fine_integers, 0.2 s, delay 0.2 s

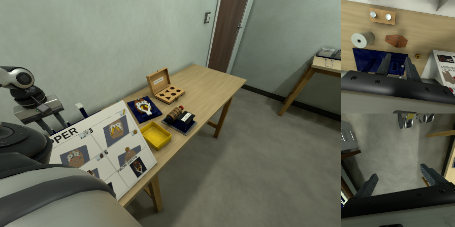R 302 -296 466, 0 0 -100, 0 100 0, 110. L 144 603 162, 0 0 -100, -97 22 0, 36. Base. Head 34 42. Camera 109 48 541, 62 42 -66, 57 -82 0
30192,-29586,46633,2,31413,1,11000,14382,60331,16229,19562,-24581,55,3624,0,0,0,6012,7264

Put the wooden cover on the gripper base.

30195,-29608,46623,11,31412,5,11000,14528,60437,15047,19564,-24580,50,3624,-31,1,2,6009,7237
